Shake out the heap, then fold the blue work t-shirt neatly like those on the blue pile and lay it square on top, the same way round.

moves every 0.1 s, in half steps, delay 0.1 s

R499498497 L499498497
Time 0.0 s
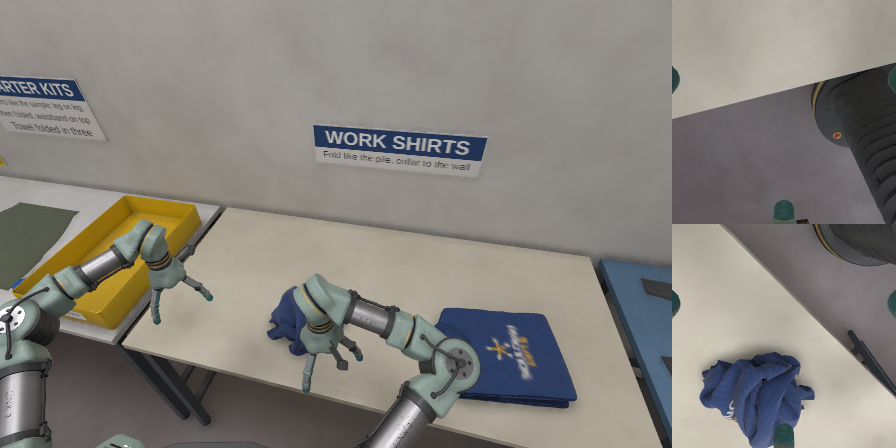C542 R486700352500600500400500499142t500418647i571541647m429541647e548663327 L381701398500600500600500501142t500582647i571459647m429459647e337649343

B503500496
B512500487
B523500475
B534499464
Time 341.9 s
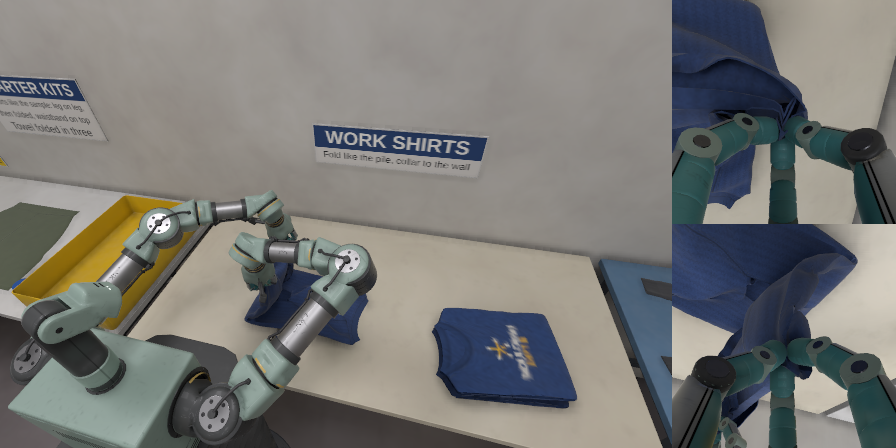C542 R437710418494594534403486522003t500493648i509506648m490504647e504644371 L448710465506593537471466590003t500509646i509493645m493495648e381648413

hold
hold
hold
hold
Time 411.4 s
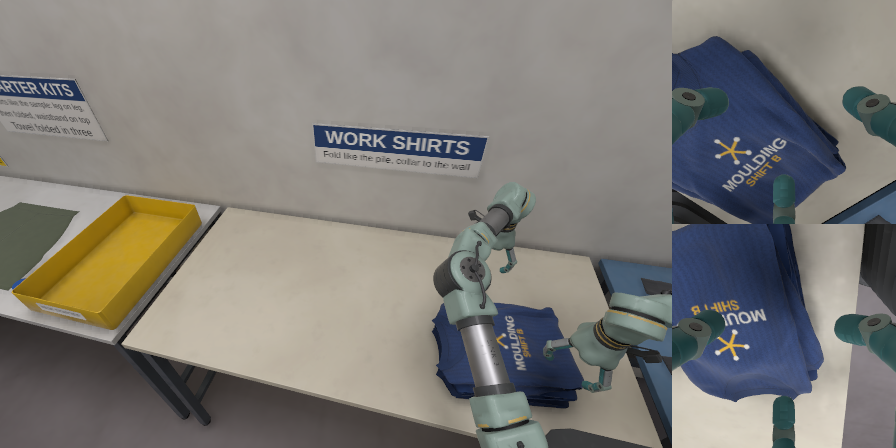C542 R627698344502599514424511436080t500449647i540523647m460523647e694628328 L606698426502599511537489592085t500552647i543475647m457475647e561645365

R438550472505518503500t500506499i488493498m512493498 L502550515498484499500t500494499i494504499m506504499
R439552473507516504500t500502500i497499500m503499500 L502550515498484499500t500486498i486508497m514508497
R441554474505514503500t500511499i491495498m508495498 L504554516497484501500t500498500i502499500m498499500
R444558476507514504500t500501500i506503501m494504501e431530517 L504556516496484500500
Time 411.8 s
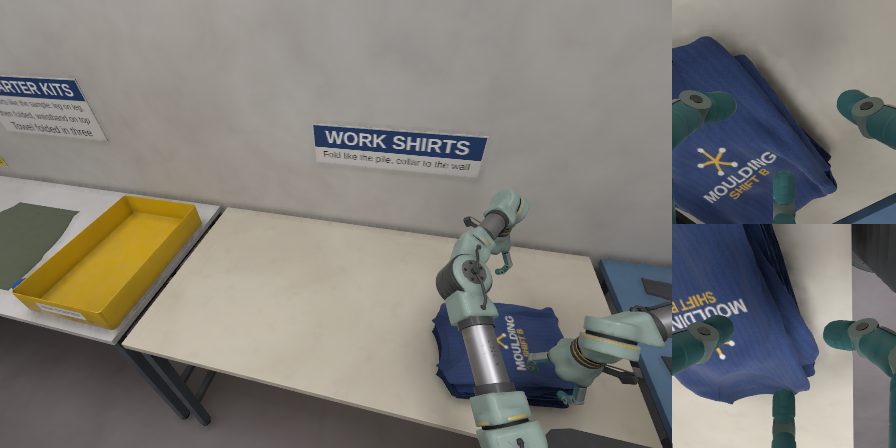C542 R617706341502599517418512444063t500455646i532519646m468518646e683631332 L606706430501600510529490595071t500546646i536479646m463479646e563651367

R445560479505514503500 L503560514496484500500t500506501
R447564480507514504500i507504501m493504501 L502564513496484500500
R447568480506514501500 L503568511496484500500
R449570481508514502500 L502570513496484500500
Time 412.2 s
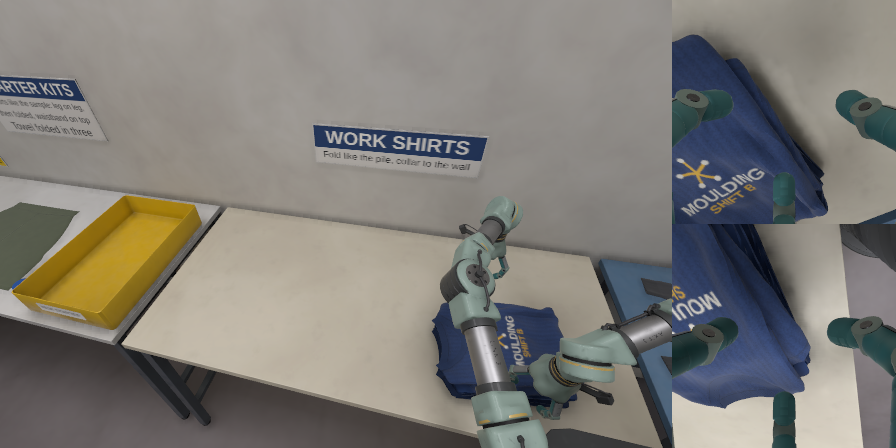C542 R608715338502598520414512451070t500456646i537521647m463521647e672636335 L607715432501600507521493598079t500548646i541477646m459476646e567657369

R451574484506514501500 L503572511496484500500
R454572487507512504500 L503570511496484500500
R467552489 L503552507
R482530491503504502500 L502530501497492501500
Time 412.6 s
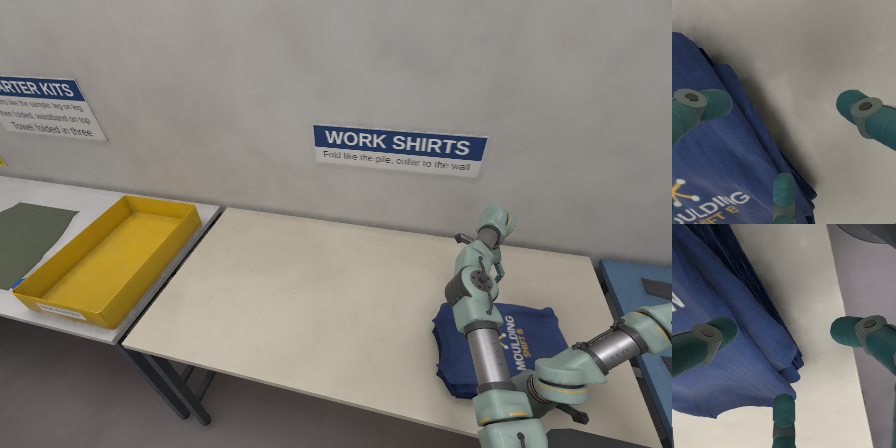C542 R600727336503597523410513458072t500456646i538522647m462522646e661643337 L607727435501600504512496599080t500548646i542476646m458476646e572665370

hold
hold
hold
hold
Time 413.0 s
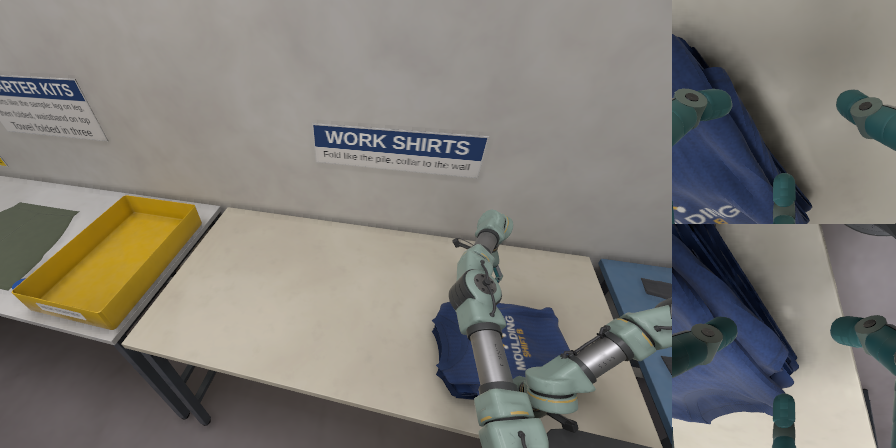C542 R598731335503597524409513460072t500456646i538522647m462522646e658646337 L607731436500600503509497600080t500548646i542476646m458476646e574668371

hold
hold
hold
R504496498 L503496495
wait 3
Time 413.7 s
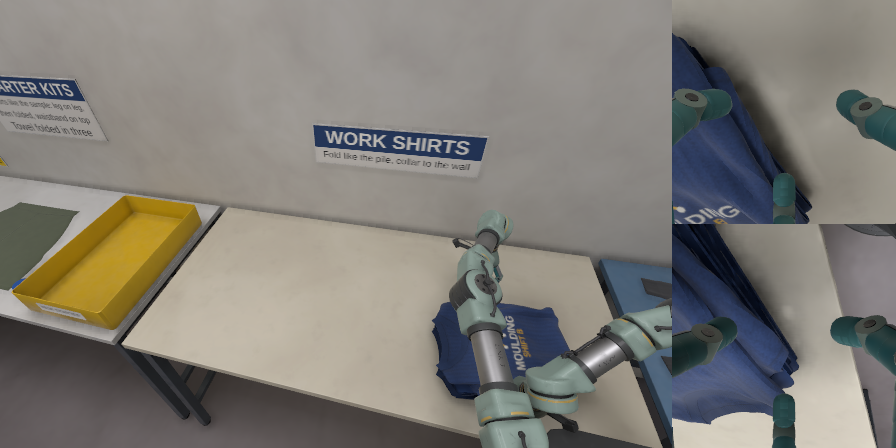C542 R598731335503597524409513460072t500456646i538522647m462522646e658646337 L607731436500600503509497600080t500548646i542476646m458476646e575668371

hold
R502524497 L498522496
R501548494e498560520 L497548498
R501568494e502586527 L497568498
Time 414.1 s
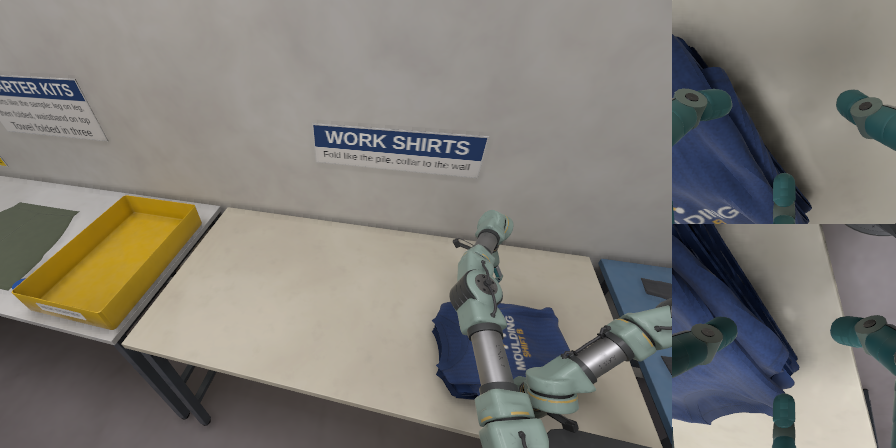C542 R598732335503597524409513460072t500456646i538522647m462522646e658646337 L607732436500600503509497600080t500548646i542476646m458476646e575668371

R501572494e502598527 L497570501
R500568496e505592522 L499566497
R500564496e506586518 L499560497500500500500
R501558498e508584514 L501554491
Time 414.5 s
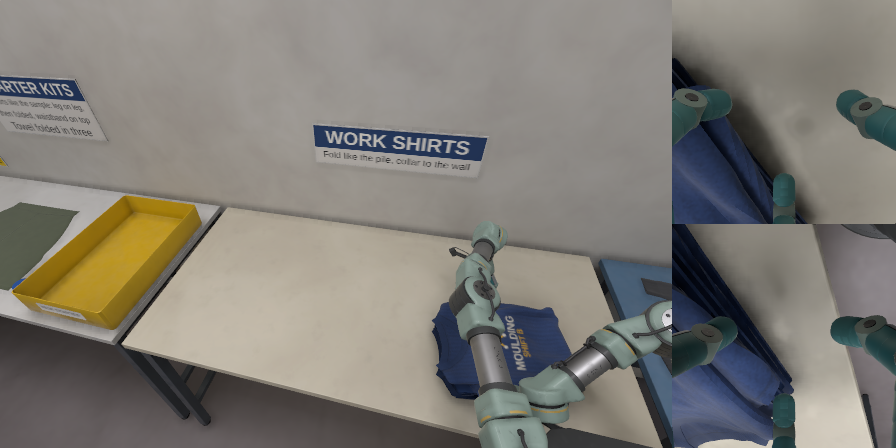C542 R598743335503597524409513460072t500456646i538522647m462522646e658659341 L607743437500600503509497600080t500548646i542476646m458476646e576675371

R501552498e512578512 L499548490
R502540501e509568508 L498536487
R502526504e515552507 L499524486
R502510508e513538506 L500510481
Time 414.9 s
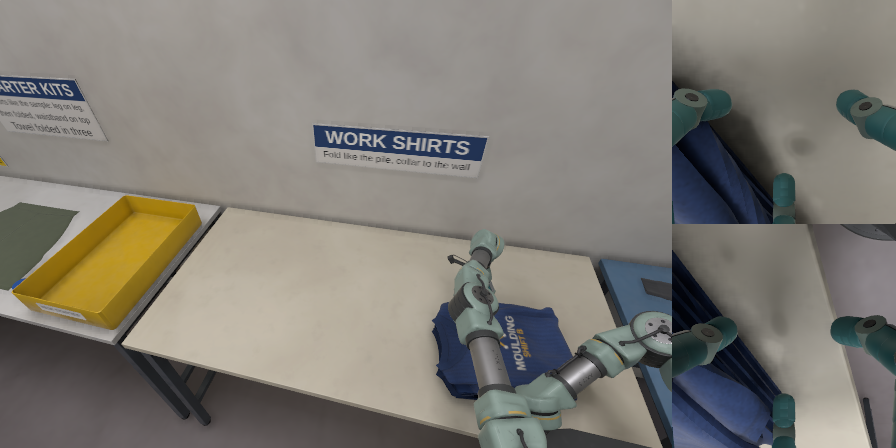C542 R598751335503597524409513460072t500456646i538522647m462522646e658671343 L606751436500600503509497600080t500548646i542476646m458476646e576680371

R503502514 L500500477
R503494518 L498492473
R505490519 L497488470e467496501
R503488518 L497486470
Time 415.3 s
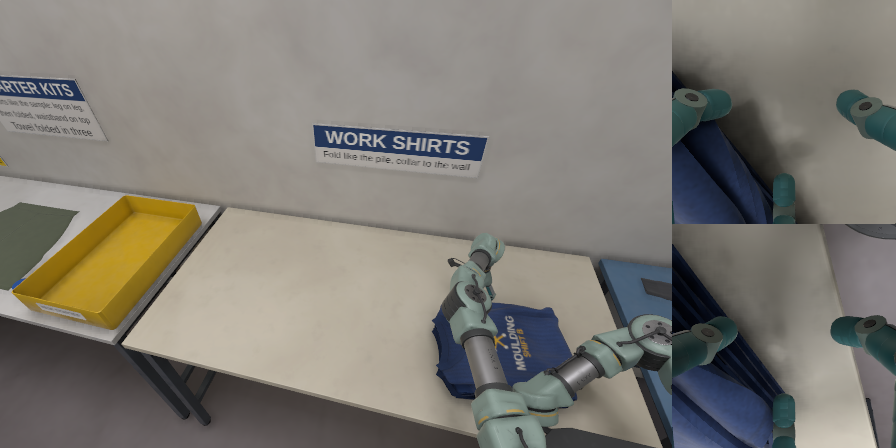C542 R598752337503597524409513460072t500456646i538522647m462522646e660675343 L606752433500600503509497600080t500548646i542476646m458476646e572679371

R502486515 L498484473
R503484514 L498482476
R503484511 L501482479
R503482511 L500480481
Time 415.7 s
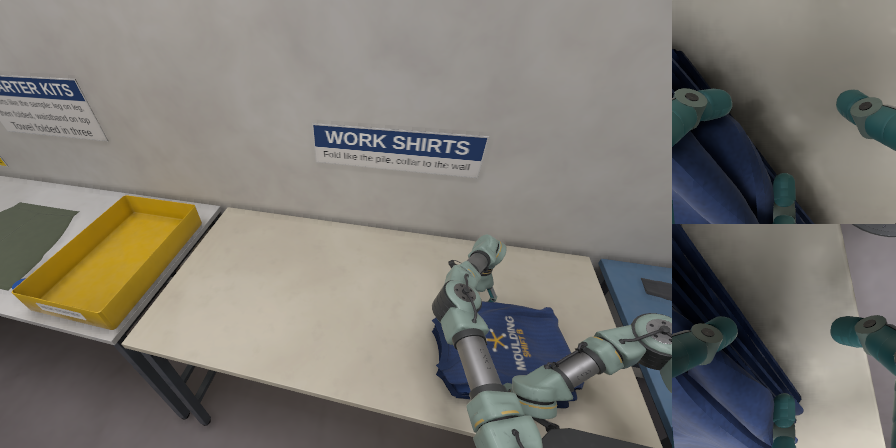C542 R598750340503597524409513460072t500456646i538522647m462522646e661675343 L606750430500600503509497600080t500548646i542476646m458476646e566678371

R502482508 L500478484
R502480508 L500478484
R502482508 L499478486
R503482511 L499480486
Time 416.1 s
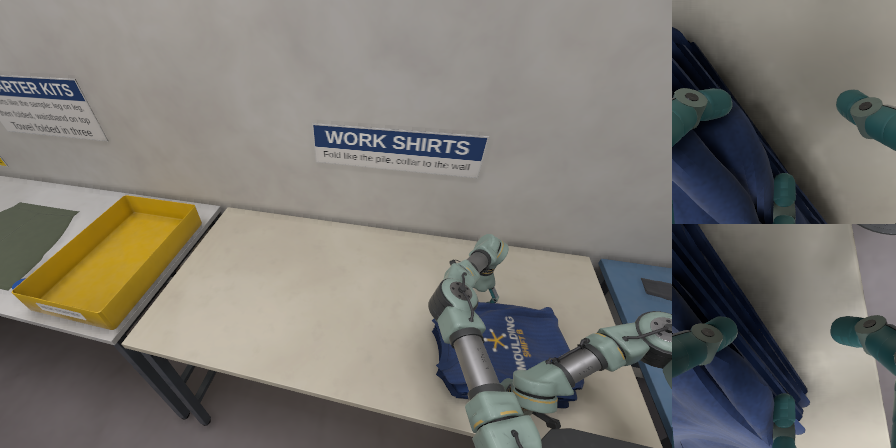C542 R598748342503597524409513460072t500456646i538522647m462522646e662673344 L606747428500600503509497600080t500548646i542476646m458476646e563675371

R503482511 L499478486
R503482511 L499480486
R503482511 L499480486
R502486508 L500486488
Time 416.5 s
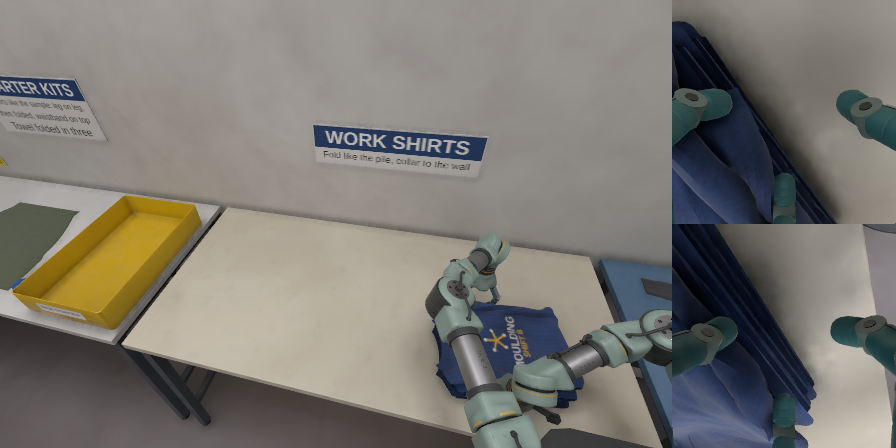C542 R599746344503597524409513460072t500456646i538522647m462522646e663671344 L605744426500600503509497600080t500548646i542476646m458476646e561673370

L501490491
hold
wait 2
R501490498 L501490494
R503484499 L501482494
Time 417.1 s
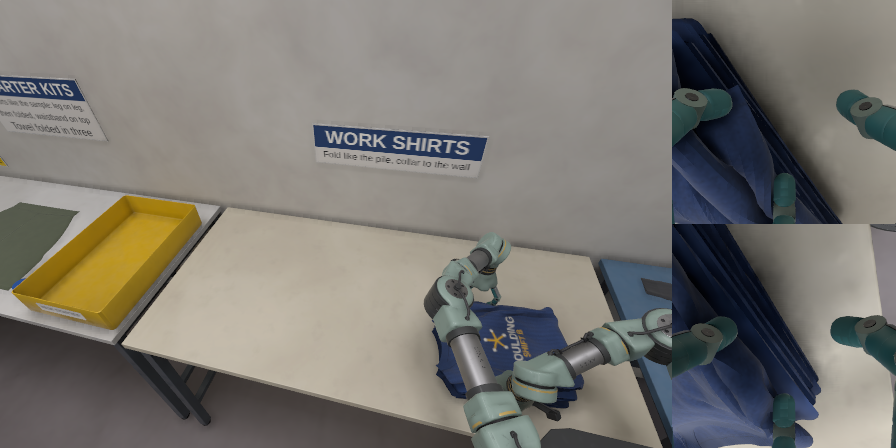C542 R599745345503597524409513460072t500456646i538522647m462522646e664670344 L605743425500600503509497600080t500548646i542476646m458476646e560672370

R502476501 L501474494
R503472499 L501470494
R500468496 L501468498
R501464491 L502466501
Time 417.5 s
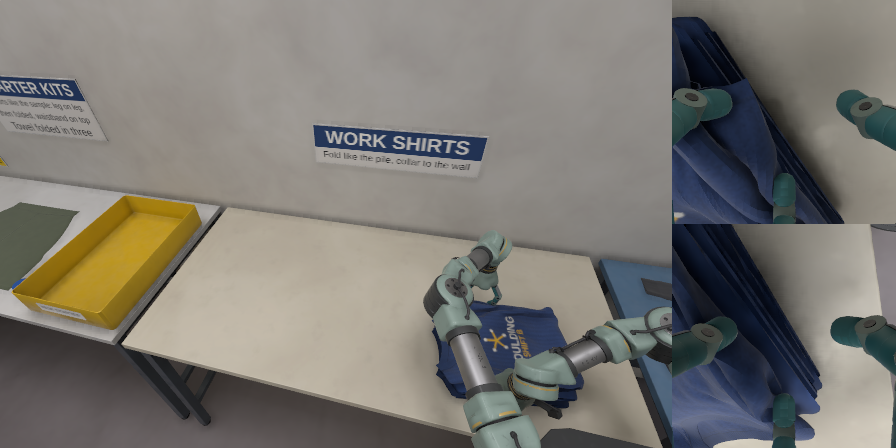C542 R599742345503597524409513460072t500456646i538522647m462522646e664668343 L605741425500600503509497600080t500548646i542476646m458476646e559671370

R501460487 L502460508
R500456484 L503454511500502500500
R504448486498496499500 L501448510502506501500
R512440491497492498500 L498440503502510501500
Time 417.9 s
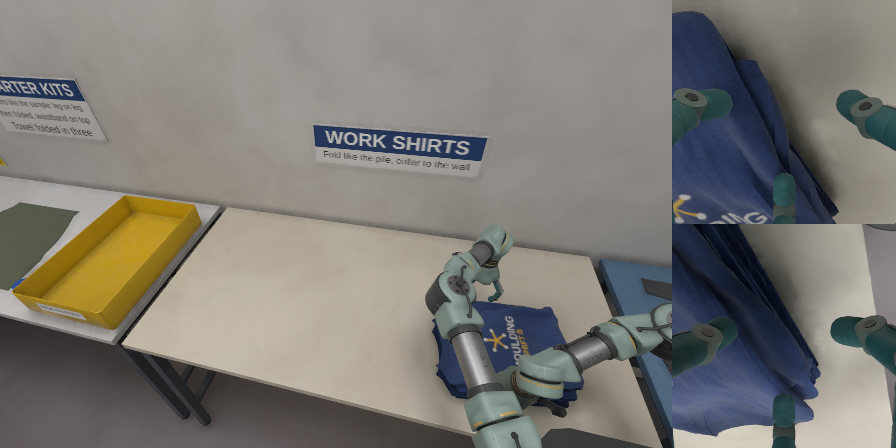C542 R599737344503597524409513460072t500456646i538522647m462522646e664665343 L605735426500600503509497600080t500548646i542476646m458476646e561668370

R533426496494488499500 L492428498504516500500
R555414503494484499500 L484416495504520500500
R579402505492482498500 L477406491506524501500
R595396508493480496500 L473400491506526501500
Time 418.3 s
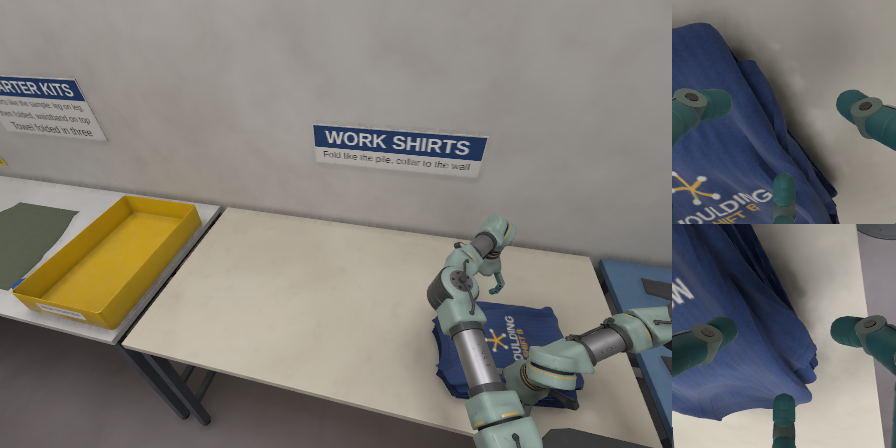C542 R602727343502598522412512455072t500456646i538522647m462522646e669658342 L604726427500600504516496599080t500548646i542476646m458476646e560662369

R605394512493478496500 L471398490506526501500
R608398514493478496500 L471402490506524501500
R608402518493476496500 L471406487506522501500
R608408523491474495500 L473410483507518500500
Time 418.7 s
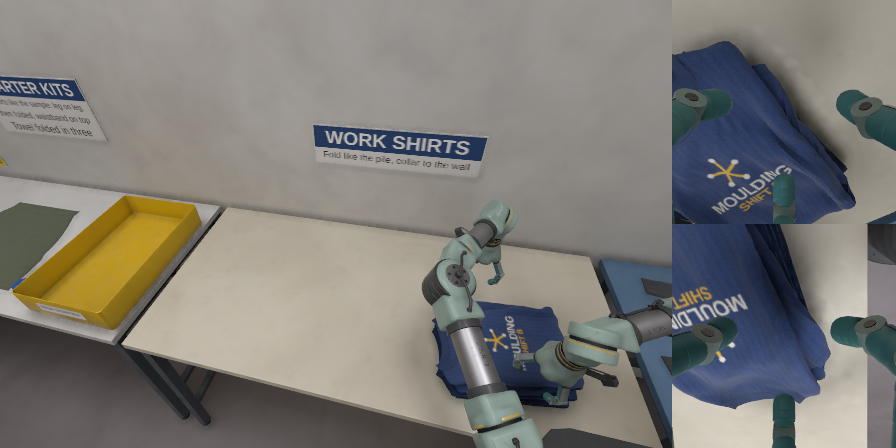C542 R617711345502598519418512445072t500456646i538522647m462522646e685647339 L600711426501600508529493595080t500548646i542476646m458476646e555653366

R607412527490472497500 L475412480505518499500
R609414533490472497500 L476414478505516499500
R613416540491472495500 L475418476504516500500
R618420545491470495500 L476420474504516500500
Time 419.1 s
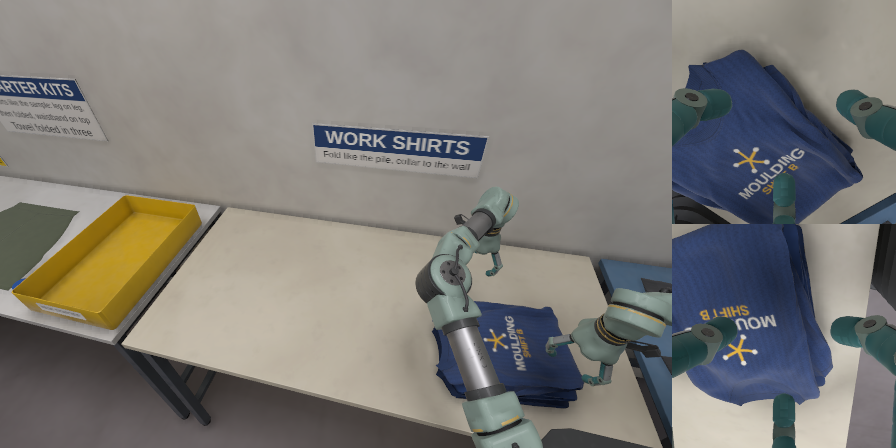C542 R633697349501599514426511433072t500456646i538522647m462522646e702638333 L596698424502599511539489592080t500548646i542476646m458476646e550645363

R622422550491470495500 L475422471504516500500
R617428550493472496500 L476426469504514500500
R588446537495480497500 L484444476503510499500
R553468520 L490466485
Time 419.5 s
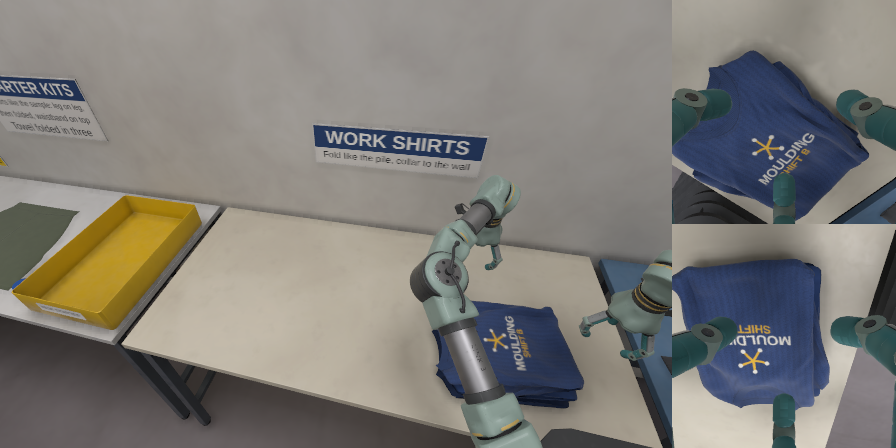C542 R651686357502600510438509422072t500456646i538522647m462522646e715632324 L592686420503599513546487588080t500548646i542476646m458476646e546638358

R522486506498494499500
hold
L499498497
hold
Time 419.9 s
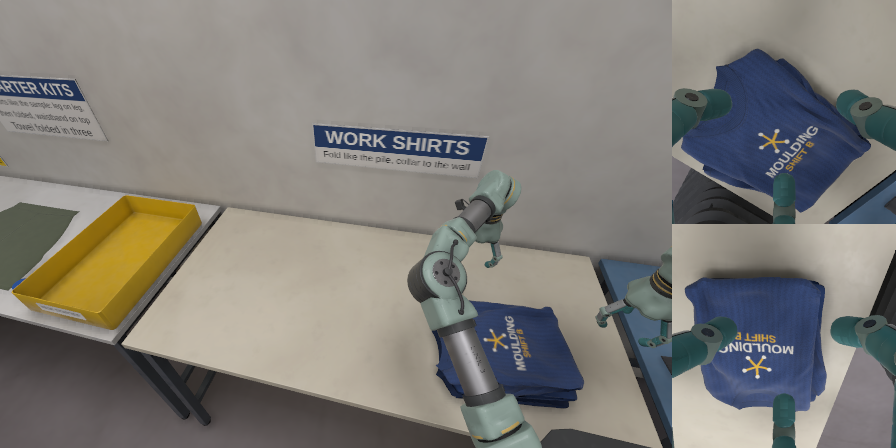C542 R658682360502600508442508419072t500456646i538522647m462522646e718630321 L591682419504599514548486587080t500548646i542476646m458476646e544636357

R496502495t500496500i504502500m496502500
R468518488506508501500t500493500i506503500m494503500
R435538480512514503500
R411554474519520504500
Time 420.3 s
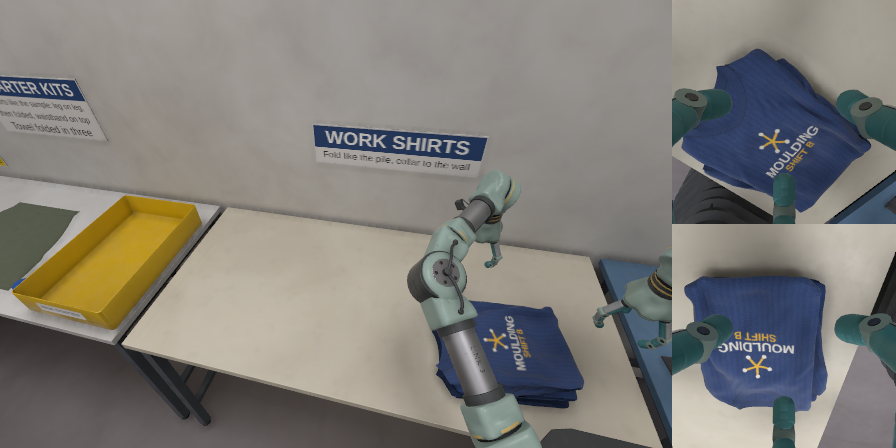C542 R656683359502600509441509420080t500451646i542524647m458524647e718630321 L591682419504599514548486587080t500548646i542476646m458476646e544636357

R398562471521524503500
R395564472520524505500
R396564475520524505500
R400564477520524505500
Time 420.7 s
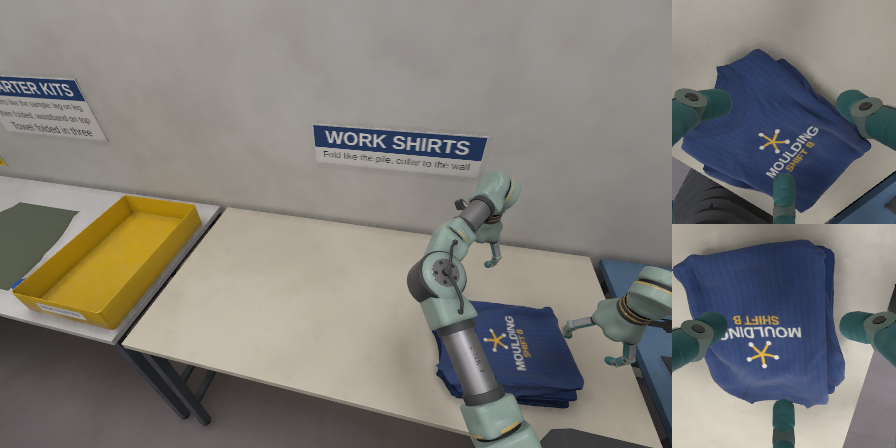C542 R641693356502598520432516429085t500449646i544525647m456525646e709634328 L590682419504599514548486587080t500548646i542476646m458476646e544636357

R402564481520524505500
R404564484522524506500
R405566487522524506500
R403566491521522508500
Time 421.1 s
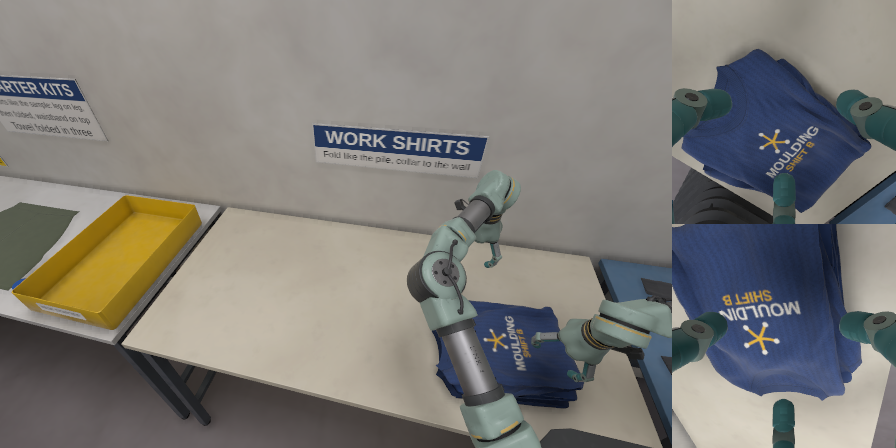C542 R625703354503595530423521440085t500449646i544525647m456525646e695639335 L591682419504599514548486587080t500548646i542476646m458476646e544636357

R399568493521520508500
R396570494521518508500
R397570496524516507500
R403568498524516507500
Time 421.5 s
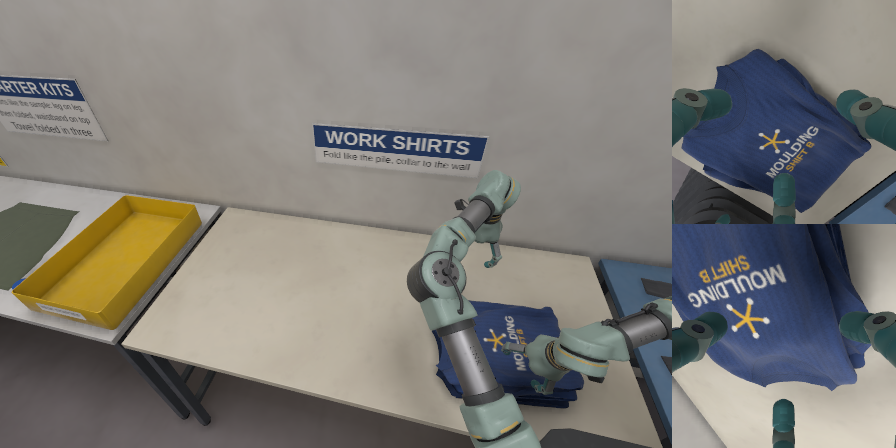C542 R610714354504592540416525452085t500449646i544525647m456525646e678645339 L591682419504599514548486587080t500548646i542476646m458476646e545636357

R414566499524516507500
R433562502522514506500
R454558503519514507500
R474552508
